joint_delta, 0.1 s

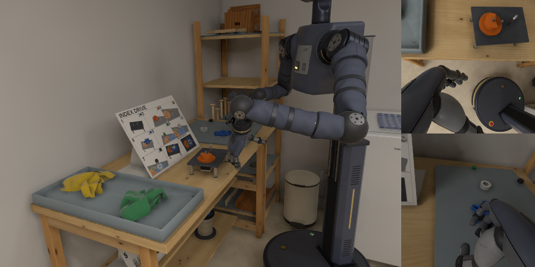R joints -18 44 -27 136 -16 -86 115, 370 -270 931, 36 21 -91, 50 -87 0, 20, tips 17 22 106, 17 72 108, 7 43 74, -10 40 66, -21 39 60. L joints 25 45 -19 96 78 -101 25, 430 264 999, -69 -35 -64, -72 27 63, 96, tips 15 12 123, 21 -106 124, 4 -106 125, -13 -107 122, -28 -104 102. Torso joints 829. Base. Camera 709 1211 1375, -11 -95 -30, -99 13 -5

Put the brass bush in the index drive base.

R502499499498500500499501t500500500i500500500m500500500r500500500l500500500 L502498499495499500498500m500500500 B452501469
